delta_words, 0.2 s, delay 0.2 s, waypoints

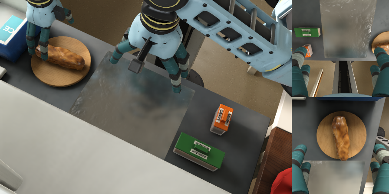R -175 692 505, 2 100 1, 41 -2 91, 112, tips 19 -66 131, 19 66 131, -19 66 131, -19 -66 131. L 61 510 315, 0 100 0, -90 0 43, 112, tips 19 66 131, 19 -66 131, -19 -66 131, -19 66 131. Base. Camera 834, 9 90 43, 99 -11 0

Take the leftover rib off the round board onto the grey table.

R right 6 down 2 near 4 ccw 6 tipleft 1t500500500i500500500m500500500r500500500 L away 1 tipaway 0 B500500500
